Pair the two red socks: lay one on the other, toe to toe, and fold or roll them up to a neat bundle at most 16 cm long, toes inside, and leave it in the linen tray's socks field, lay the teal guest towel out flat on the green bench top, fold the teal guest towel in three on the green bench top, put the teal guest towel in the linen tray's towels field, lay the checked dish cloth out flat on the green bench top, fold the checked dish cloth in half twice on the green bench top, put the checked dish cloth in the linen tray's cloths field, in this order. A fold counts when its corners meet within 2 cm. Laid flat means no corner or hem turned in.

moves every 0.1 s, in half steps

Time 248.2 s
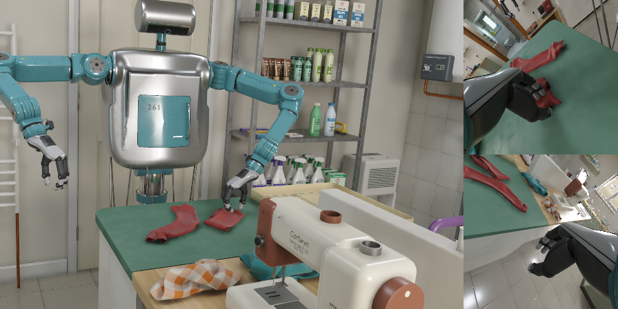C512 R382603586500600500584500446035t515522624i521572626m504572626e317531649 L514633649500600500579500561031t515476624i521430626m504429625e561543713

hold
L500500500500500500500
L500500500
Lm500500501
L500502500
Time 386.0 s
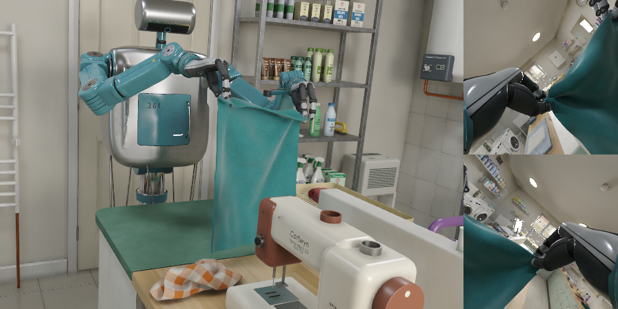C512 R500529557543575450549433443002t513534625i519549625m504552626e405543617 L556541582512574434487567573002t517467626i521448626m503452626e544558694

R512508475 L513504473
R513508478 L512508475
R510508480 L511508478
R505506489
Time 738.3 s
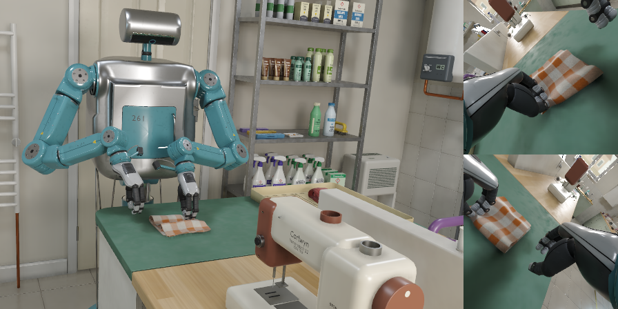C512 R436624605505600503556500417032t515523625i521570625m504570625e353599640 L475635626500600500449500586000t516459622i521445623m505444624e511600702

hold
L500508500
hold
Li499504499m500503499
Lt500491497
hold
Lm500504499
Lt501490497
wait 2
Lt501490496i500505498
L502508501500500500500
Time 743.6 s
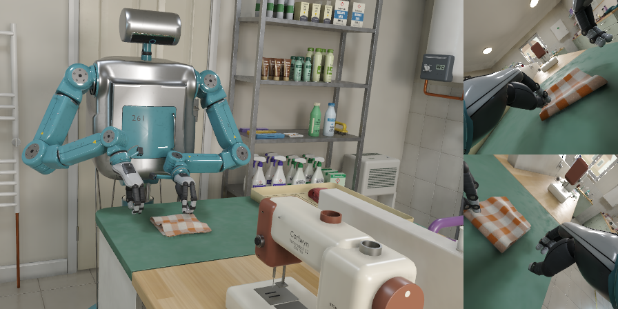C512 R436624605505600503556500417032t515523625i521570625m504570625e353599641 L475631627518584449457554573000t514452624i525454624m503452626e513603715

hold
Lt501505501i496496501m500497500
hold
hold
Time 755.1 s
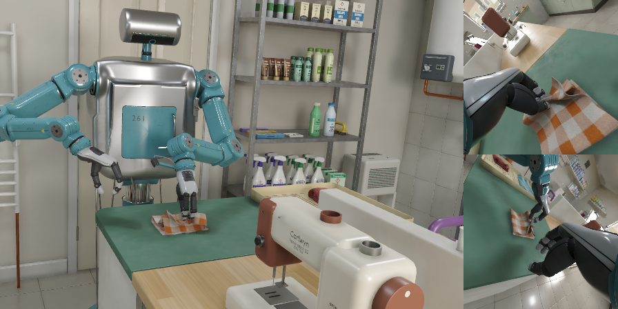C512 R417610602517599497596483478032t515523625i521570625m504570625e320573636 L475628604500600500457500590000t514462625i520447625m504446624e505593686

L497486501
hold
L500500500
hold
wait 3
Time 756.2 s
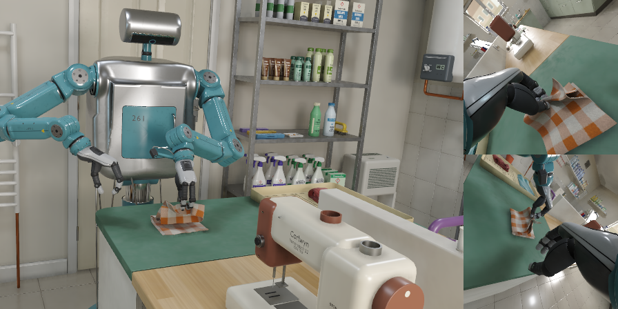C512 R417610602517599497596483478032t515523625i521570625m504570625e320573636 L474619607502600497457503590000t515462625i522447625m504446624e506592686

L489468519495500497500
L489468519495500497500
L488470521493500497500e506496501
L487472523493500497500
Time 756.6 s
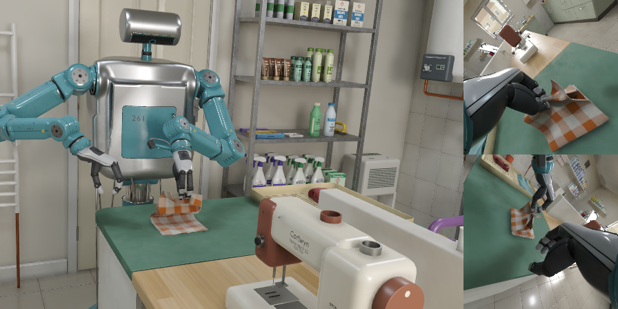C512 R417610602517599497596483478032t515523625i521570625m504570625e320573636 L471613611504600492457509590000t515462625i522447625m504446624e506593687

L489474523493500497500
L489480523494500495500
L488482525492500494500
L487482527491500496500
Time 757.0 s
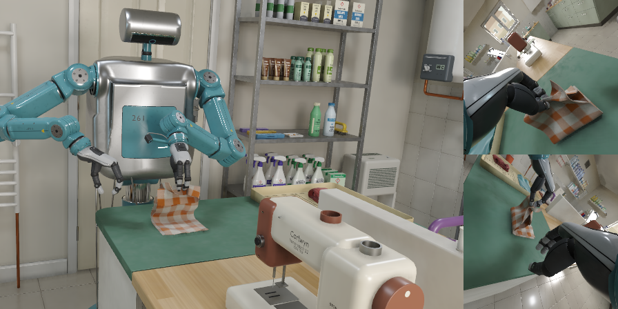C512 R417611602517599497596483478032t515523625i521570625m504570625e320573636 L469608615507599487457515589000t515462625i522447625m504446624e507593688

L486482529491500496500
L484484528491500496500
L482486529491500496500
L483488525491500496500
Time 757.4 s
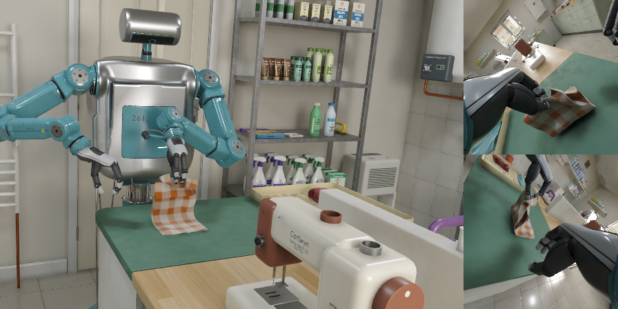C512 R417610602517599497596483478032t515523625i521570625m504570625e320573636 L466604622510597478458524588000t515462625i522447625m504446624e506595690

L490494517
hold
hold
hold
hold
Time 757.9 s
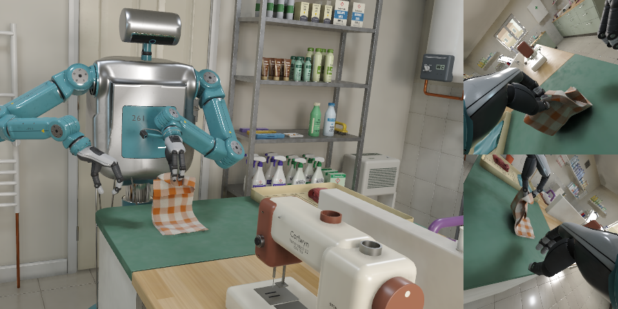C512 R417610602517599497596483478032t515523625i521570625m504570625e320573636 L465603624511597476458526587000t515462625i522447625m504446624e506595690

hold
L507470495500502500500
L513440491502504501500e508472469
L512430488504506500500
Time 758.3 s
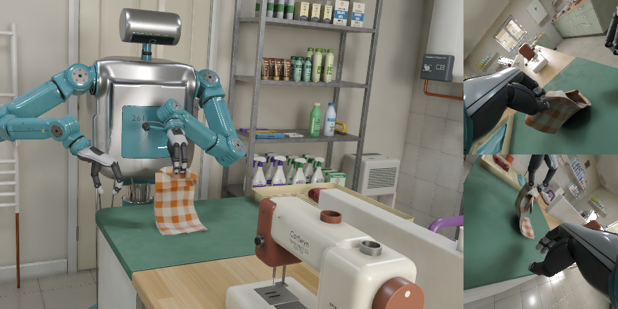C512 R417610602517599497596483478032t515523625i521570625m504570625e320573636 L466597623510597477459526588000t515462625i522447625m504446625e507593687

L509434486504506502500e514454458
L505444489502504501500e552412447
L510456494502502501500e565396453
L512460494e546418469
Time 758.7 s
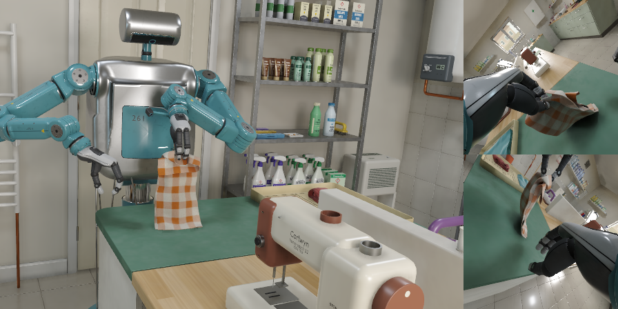C512 R417611602517599497596483478032t515523625i521570625m504570625e320573636 L468584620509597478462524589000t515462625i522447625m504446625e515577677

L509458495504504502500e525442481
L511454496e519452487
L512458497504504502500e520454490
L512462497504506502500e523454493
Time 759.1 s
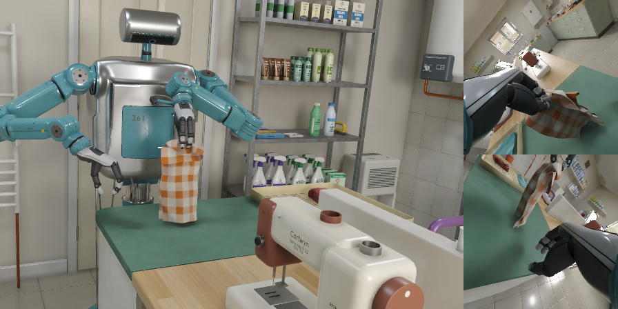C512 R417611602517599497596483478032t515523625i521570625m504570625e320573636 L470575620508598480465521591000t515462625i522447625m504446625e520565674

L512468497502514501500e533454505
L516474499503524499500e544456519
L521478503504528500500e550460530
L525478508504528502500
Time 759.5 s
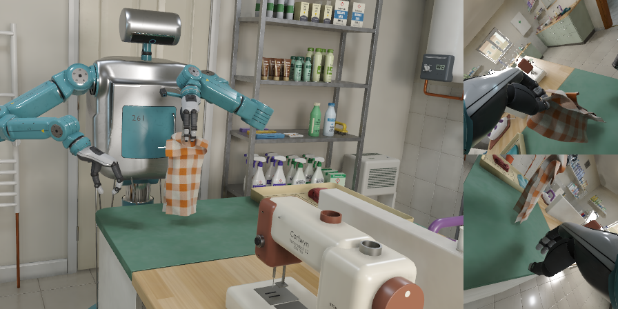C512 R417610602517599497596483478032t515523625i521570625m504570625e320573636 L474569620505598482481519596000t515462625i522447625m504446624e528556677

L528478511502528501500
L533482514502530501500
L538482514504530502500
L539482516504528500500
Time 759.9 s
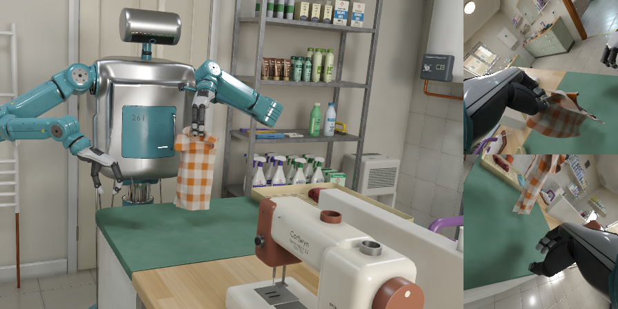C512 R417610602517599497596483478032t515523625i521570625m504570625e320573636 L481565623501599483502517599000t515462625i522447625m504446624e538554687

L538484518503528499500
L537486520502528501500
L539488521504528502500
L541490520504528500500e529490551
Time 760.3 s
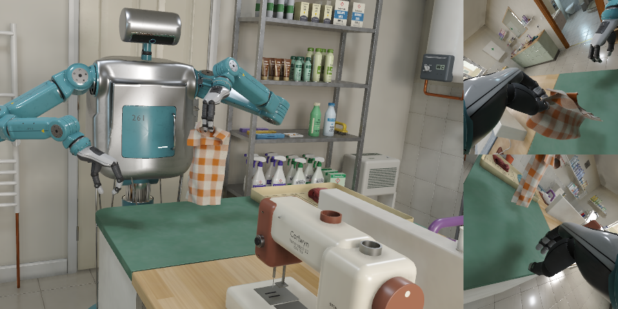C512 R417610602517599497596483478032t515523625i521570625m504570625e320573636 L489562627497599485523515596000t515462625i522447625m504446624e545553697

L541492520503528499500
L540494519502528501500
L539496516503528499500
L537498515504528497500
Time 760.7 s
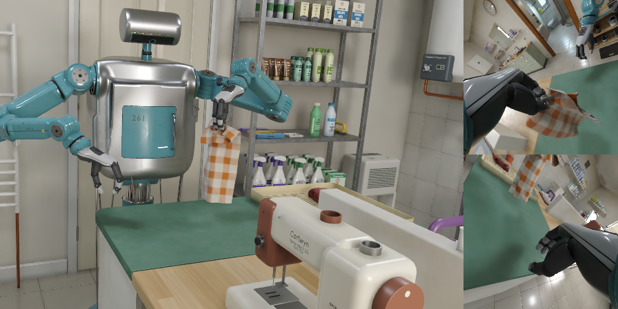C512 R417610602517599497596483478032t515523625i521570625m504570625e320573636 L498561631495599488543513589000t515462625i522447625m504446624e549552707

L535500515505528498500
L537500515506528496500
L539502516504528495500
L539502516504526495500
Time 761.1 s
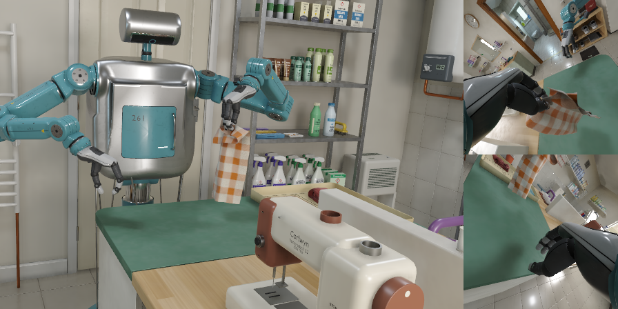C512 R417610602517599497596483478032t515523625i521570625m504570625e320573636 L506561635496600492561509579000t515462625i522447625m504446624e551551711

L537504515504526495500
L537506515504528495500
L537508515504528495500
L536508517504528495500
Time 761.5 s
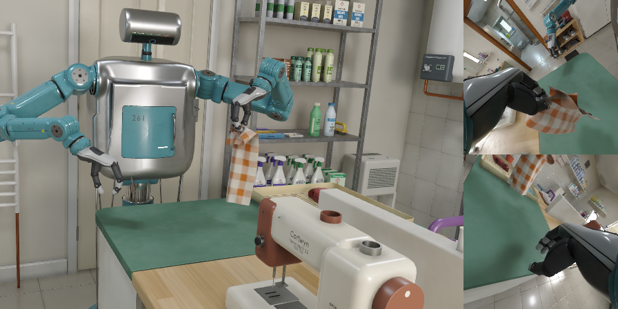C512 R417610602517599497596483478032t515523625i521570625m504570625e320573636 L514563638497600496576505565000t515462625i522447625m504446624e551551713

L535508519504526495500
L537508520506526496500
L538508518506528496500t502483494
L535508515504526497500
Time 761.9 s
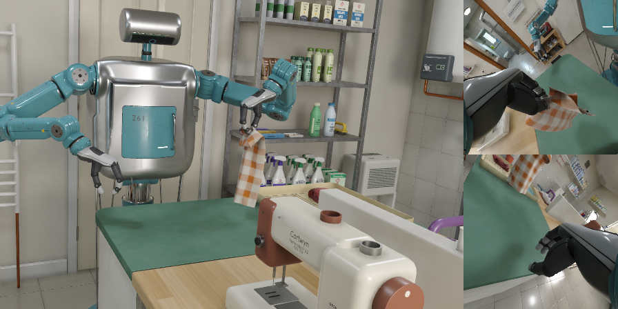C512 R417610602517599497596483478032t515523625i521570625m504570625e320573636 L522564642499600499587501548000t515462625i522447625m504446624e551551712

L522506510504516497500
L509502504501506498500
hold
hold
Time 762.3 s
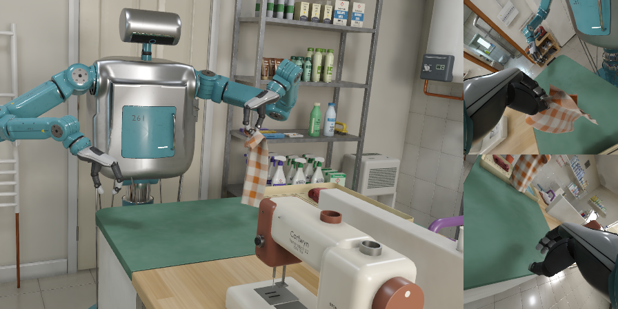C512 R417610602517599497596483478032t515523625i521570625m504570625e320573636 L524565643500600500590500544000t515462625i522447625m504446625e551551712

hold
hold
hold
hold
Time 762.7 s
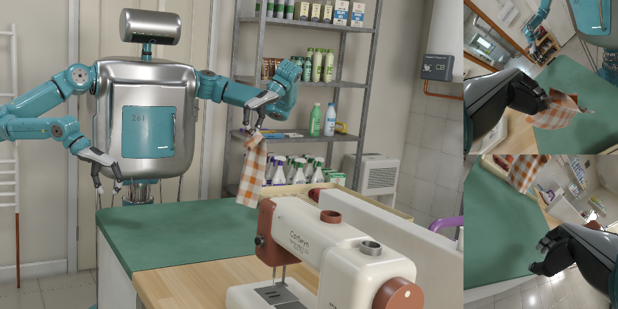C512 R417610602517599497596483478032t515523625i521570625m504570625e320573636 L524565643500600500590500544000t515462625i522447625m504446625e551551712

hold
hold
hold
hold
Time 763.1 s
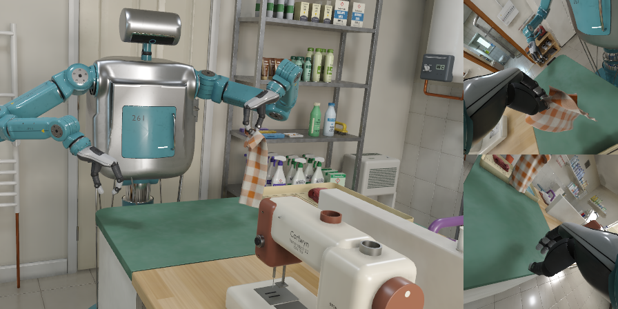C512 R417610602517599497596483478032t515523625i521570625m504570625e320573636 L524565643500600500590500544000t515462625i522447625m504446625e551551712

hold
hold
hold
hold
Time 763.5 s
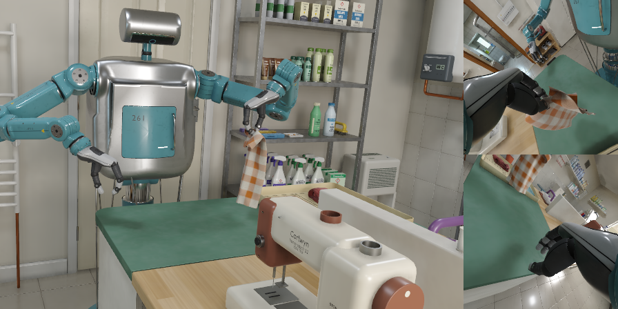C512 R417610602517599497596483478032t515523625i521570625m504570625e320573636 L524565643500600500590500544000t515462625i522447625m504446625e551551712

hold
hold
hold
hold
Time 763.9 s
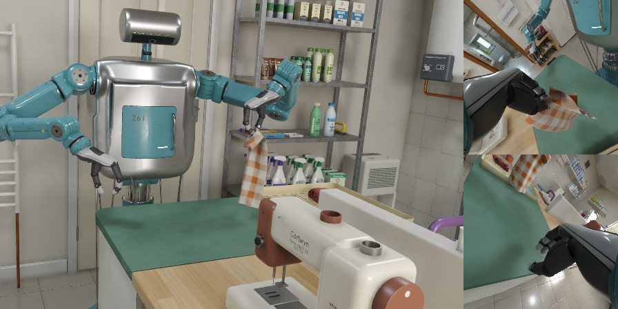C512 R417610602517599497596483478032t515523625i521570625m504570625e320573636 L524565643500600500590500544000t515462625i522447625m504446625e551551712

hold
hold
hold
L504516500
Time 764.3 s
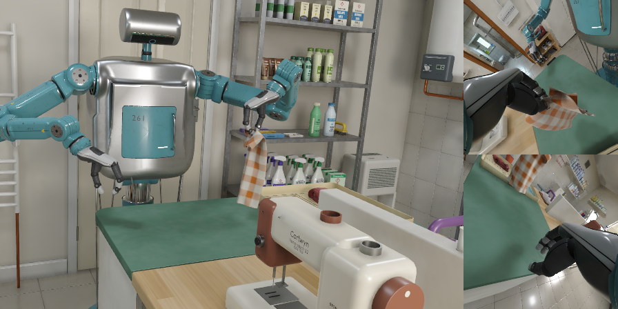C512 R417610602517599497596483478032t515523625i521570625m504570625e320573636 L524565643500600500590500544000t515461625i522447625m504446625e551551712

L508532502
L508536502
L507534499501500498500
L505534498
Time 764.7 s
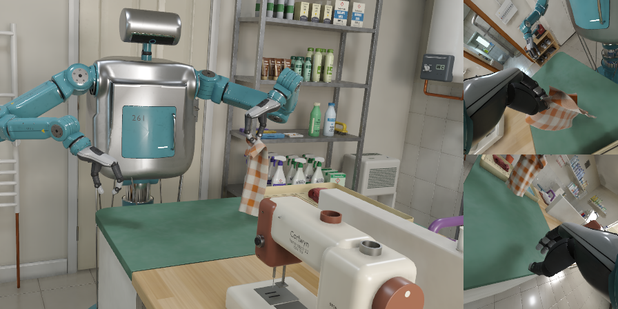C512 R417610602517599497596483478032t515523625i521570625m504570625e320573636 L526572643500600500590500544000t515462625i522447625m504446625e551553714

L501532498
L495528497
L486524493
L475522488
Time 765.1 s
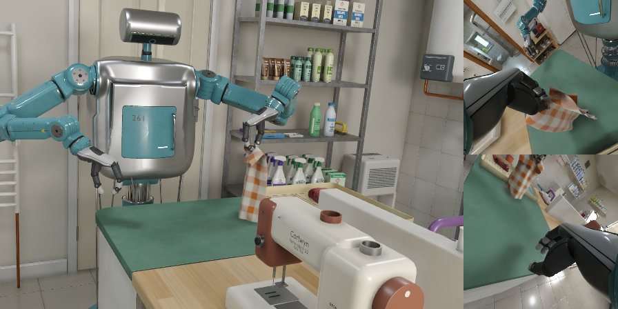C512 R417610602517599497596483478032t515523625i521570625m504570625e320573636 L524579642501600500590499544000t515462625i522447625m504446625e551556715

L468520483e496506489
L467520482
L465520481
L464522483
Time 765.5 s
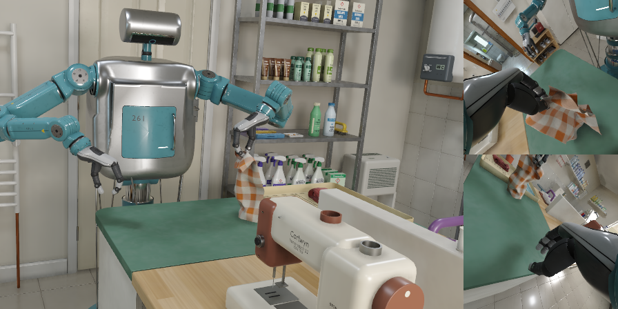C512 R417610602517599497596483478032t515523625i521570625m504570625e320573636 L517583638501600501590499544000t515461625i522447625m504446625e549558712

L463522485
L463520485
L464520483
L464520483
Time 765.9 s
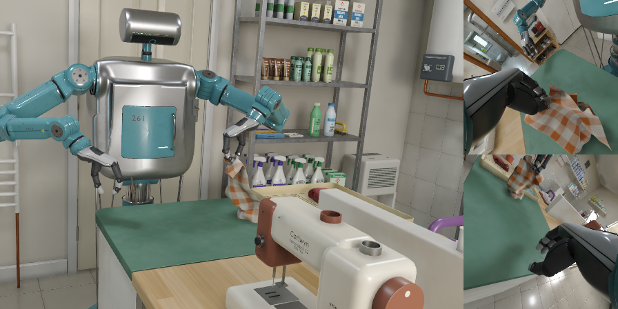C512 R417610602517599497596483478032t515523625i521570625m504570625e320573636 L510587635501600501590499544000t515461625i522447625m504446625e547561708

L465520481
L465520481
L465520481
L465520481
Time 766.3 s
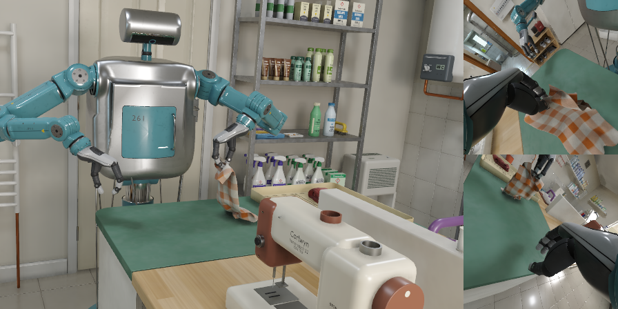C512 R417610602517599497596483478032t515523625i521570625m504570625e320573636 L502592631501600500590499544000t515461625i522447625m504446625e544564703

L466522484
L468522483
L468522483
L467522482
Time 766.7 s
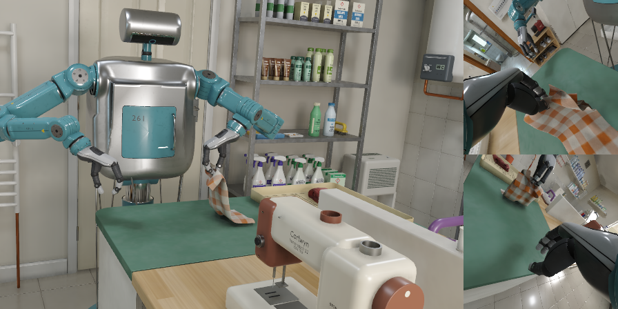C512 R417610602517599497596483478032t515523625i521570625m504570625e320573636 L495596627501600501590499544000t515461625i522447625m504446625e541567699

L467520482
L467520482
L468522484
L468520484
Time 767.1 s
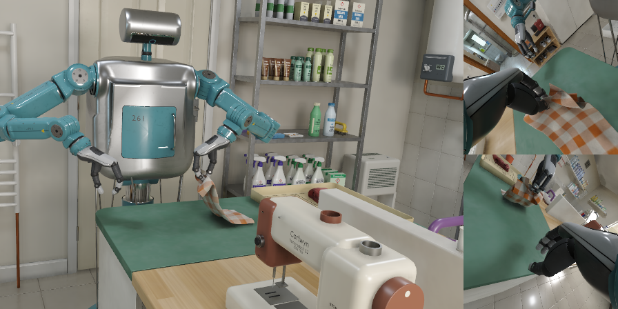C512 R417610602517599497596483478032t515523625i521570625m504570625e320573636 L487602623501600501590499544000t515462625i522447625m504446625e537570695

L466520484497500501500
L465524481496500503500
L465526481497500507500
L462524482496500509500
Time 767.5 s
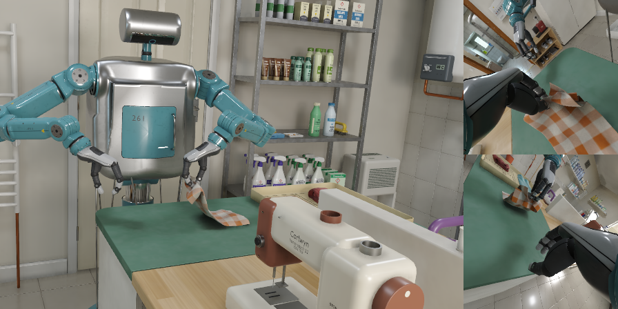C512 R417610602517599497596483478032t515523625i521570625m504570625e320573636 L479607619497600499590503544000t515461625i522447625m504446625e533573691

L462524482496500509500
L462522482496500509500
L462520482494500508500
L463520480494500508500e481510489
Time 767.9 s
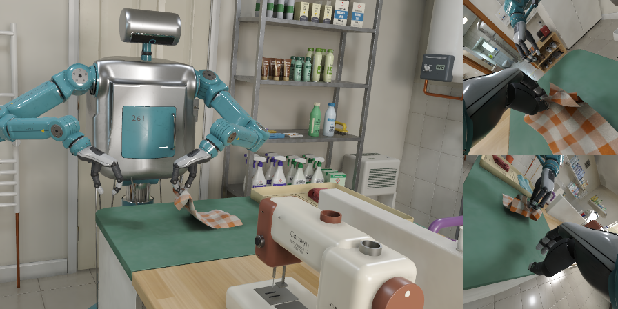C512 R417610602517599497596483478032t515523625i521570625m504570625e320573636 L470611615491599495589510544000t515461625i522447625m504446625e528577689

L463520480496500509500
L466518479494500513500
L467520482493500514500
L468520483490500515500
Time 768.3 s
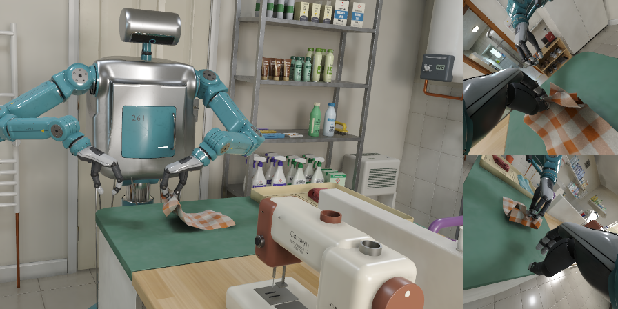C512 R417611602517599497596483478032t515523625i521570625m504570625e321573636 L462616611482598491588520543000t515461625i522447625m504446625e523580687

L470518484490500517500
L470516484490500517500
L474514485490500515500
L485510490
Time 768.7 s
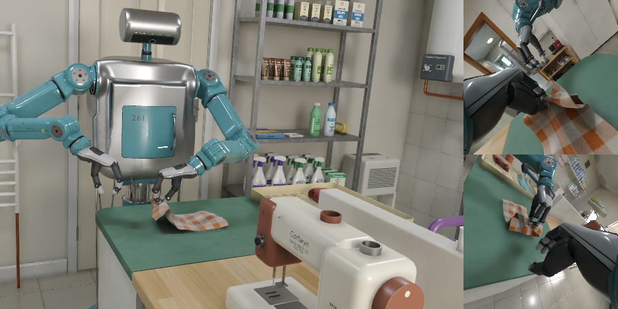C512 R417610602517599497596483478032t515523625i521570625m504570625e321573636 L456619608470594485585533541000t515461625i522447625m504446625e518586688

L495504497498500504500
hold
hold
hold
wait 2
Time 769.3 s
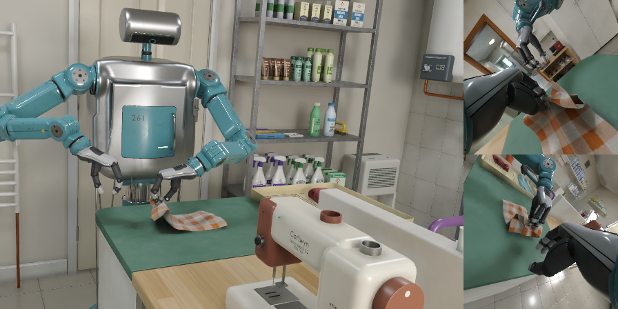C512 R417610602517599497596483478032t515523625i521570625m504570625e320573636 L456619608470594485584534541000t515461625i522447625m504446625e517586688

L500504504497500507500
L499510506494500513500
L500514509492500516500
L500516509491500518500
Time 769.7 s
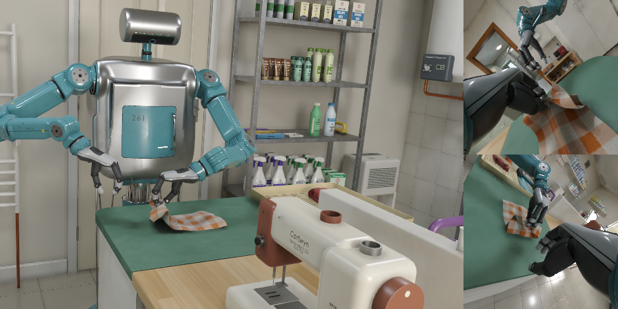C512 R417610602517599497596483478032t515523625i521570625m504570625e320573636 L455621609461590481581544540000t515461625i522447625m504446625e517589691

L499516506491498518500
L498516504492500516500
L499516502495500511500
L497516501497500505500
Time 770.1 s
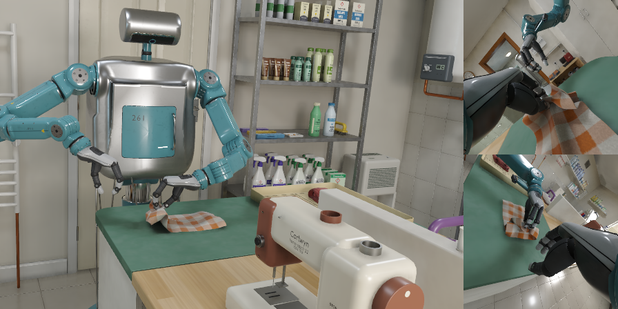C512 R417610602517599497596483478032t515523625i521570625m504570625e320573636 L455624609452585476576553538000t515461625i522447625m504446625e514594696

L497516501
L497516501499500502500
L498516499498500504500
L498516499
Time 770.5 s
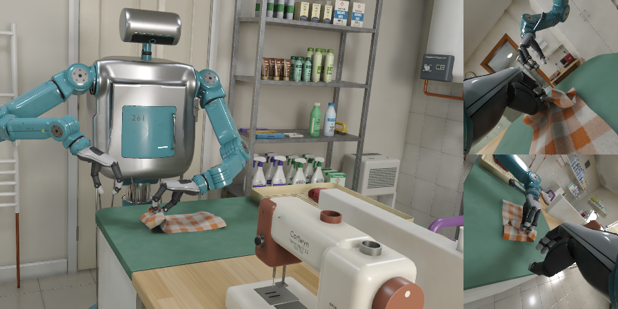C512 R417610602517599497596483478032t515523625i521570625m504570625e320573636 L454628609450583476575555537000t515461625i522447625m504446625e512596696

L500510500
hold
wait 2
L501500498
L502500496t502489496i499505498m500500499
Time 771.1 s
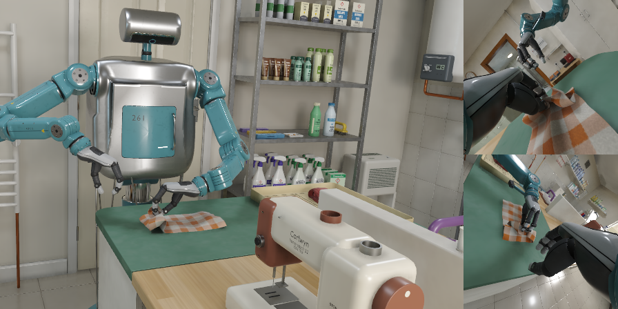C512 R417610602517599497596483478032t515523625i521570625m504570625e321573636 L454629609450583476575555537000t515461625i522447625m504446625e511596696

L502498496t501503499i499493500m500491501
Lt500515500i499484500m500487500
L503496499501500498500t501518500i500482500m500485500
L503492499502500496500i500486500m500488500
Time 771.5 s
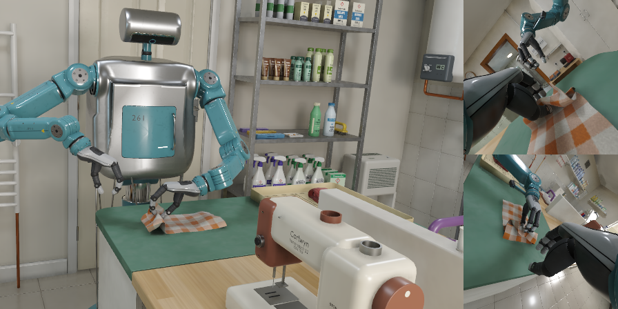C512 R417610602517599497596483478032t515523625i521570625m504570625e321573636 L455628609451584476575554537028t515475624i521431625m504432625e512596696

L504482500505500489500i500494500
L506470501509500482500t500502500
L511460505510500478500
L516458508513500477500
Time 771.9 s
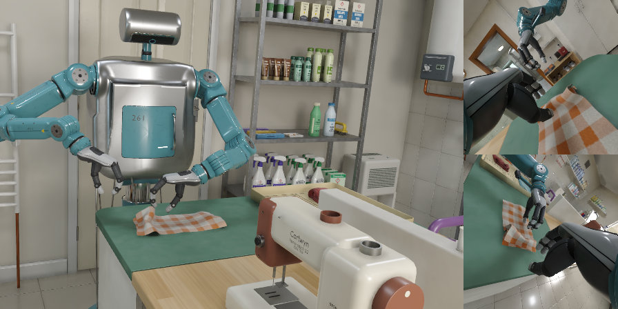C512 R417610602517599497596483478032t515523625i521570625m504570625e321573636 L457621610463591481582542540036t515479624i521428625m504427625e517591693

L521468508513500477500
L525480508511500477500
L532484507511500477500
L540486504512500479500
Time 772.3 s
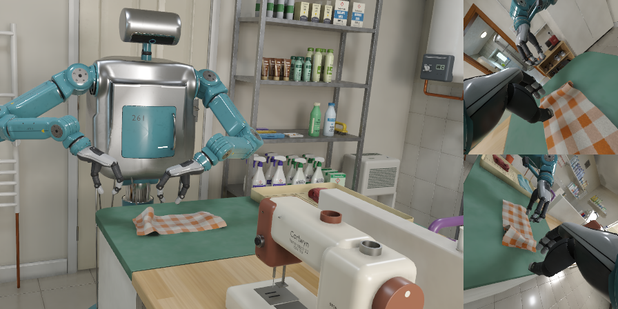C512 R417610602517599497596483478032t515523625i521570625m504570625e320573636 L464617611479597489587523543036t515479624i521428625m504427625e522584690

L547490505512502479500e523462484
L551494505513502477500
L558494504511500477500
L556494503510500478500
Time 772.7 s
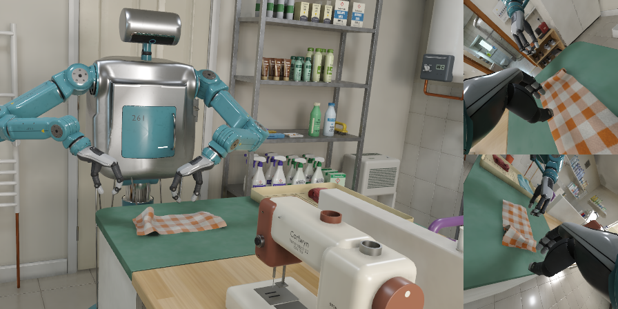C512 R417610602517599497596483478032t515523625i521570625m504570625e320573636 L476616612496600498590505544036t515479624i521428625m504427625e527576687

L535496501507500486500
hold
L503500499
hold
R505500503500498500500t500498500i500502500m500502500 L499500497t500503500i500497500m500497500
